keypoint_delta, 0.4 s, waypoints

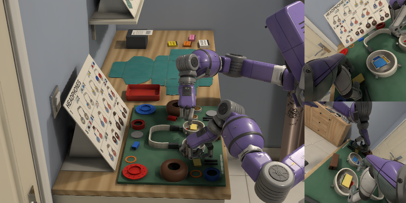R 119 930 1520, 0 100 0, -10 0 -99, 28, tips 16 17 107, 16 77 108, 6 44 74, -10 40 66. L 128 956 1307, 0 100 0, 100 0 1, 20, tips 16 -23 107, 17 -71 108, 6 -43 74, -10 -40 66. Base. Camera 988, -1 48 87, 100 3 0

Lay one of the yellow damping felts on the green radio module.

R497489500499501505500501495t500499502i500502503m500500500r500500499 L500500500495500500504500500t500500500i500500500m500500499r500500500 B500500500
